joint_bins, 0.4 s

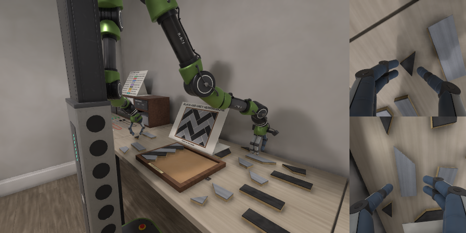R joints 18 22 53 17 -37 154, 619 -376 865, -1 0 -100, -100 3 1, 60, tips 0 -39 145, 12 39 146, -12 39 146. L joints 56 -21 97 40 -77 84, 266 376 845, -2 2 -100, 86 -51 -2, 36, tips 0 27 146, 12 -26 146, -12 -26 146. Torso joints 811. Base. Camera -252 -744 1235, 61 77 -21, 78 -62 -1

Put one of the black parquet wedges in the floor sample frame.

128 128 128 128 128 128 122 128 128 128 128 128 128 128 128 128 127 129 123 129 131 126 73 128 128 128 128 128 128 128 128 128 128 128 128 128
